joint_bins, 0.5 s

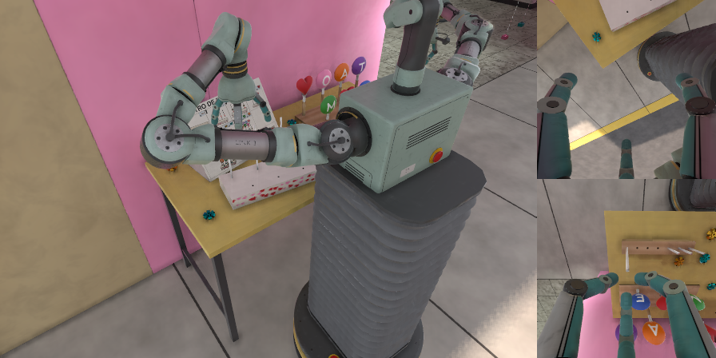R joints 102 69 -97 52 131 -118 -40, 457 -656 305, 0 0 -100, 46 89 1, 28, tips 0 -22 147, 19 11 147, -19 11 147. L joints 142 74 -95 133 -105 146 -82, 243 338 469, 0 0 -100, 0 -100 0, 142, tips 0 82 147, 71 -41 147, -71 -41 147. Torso joints 419. Base. Camera -475 684 988, 65 -38 -66, -54 -84 -4

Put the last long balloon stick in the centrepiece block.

104 134 118 140 116 172 111 50 128 128 128 128 128 128 128 128 128 127 128 128 129 128 127 129 255 128 128 128 128 128 128 128 128 128 129 128 128 128
